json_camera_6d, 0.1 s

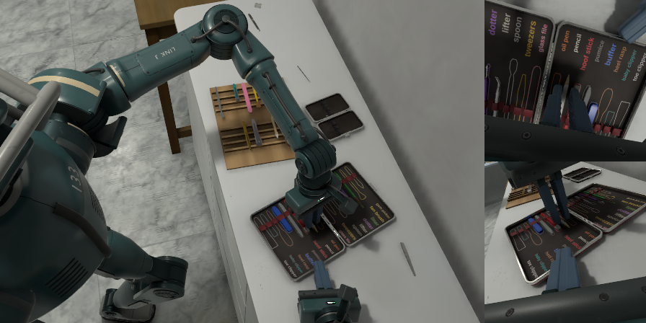R 159 220 959, -5 -57 82, 100 -4 3, 0. L 153 128 1021, 8 64 76, -84 46 -30, 12. Base. Camera 1747, 1 -53 -85
{"right": {"position": [0.159, 0.220, 0.959], "rotation": [-0.020, -0.820, -0.573, 0.999, -0.043, 0.026], "gripper": 0.000}, "left": {"position": [0.153, 0.128, 1.021], "rotation": [0.539, 0.617, -0.573, -0.838, 0.458, -0.296], "gripper": 0.012}, "base": [0.000, 0.000, 0.000]}

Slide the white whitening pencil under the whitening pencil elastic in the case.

{"right": {"position": [0.158, 0.224, 0.964], "rotation": [-0.019, -0.827, -0.562, 0.999, -0.043, 0.030], "gripper": 0.000}, "left": {"position": [0.160, 0.136, 1.015], "rotation": [0.532, 0.621, -0.576, -0.843, 0.452, -0.292], "gripper": 0.000}, "base": [0.000, 0.000, 0.000]}
